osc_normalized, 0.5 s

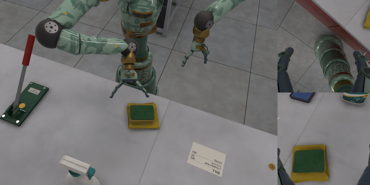R 376 -202 157, 69 -27 -67, -36 -93 0, 83, tips 0 -63 88, 0 63 88. L 329 92 172, 20 -7 -98, -18 -98 4, 83, tips 0 47 97, 0 -47 97. Camera 804 -387 825, -53 27 -81, 40 91 4

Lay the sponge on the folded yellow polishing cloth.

done
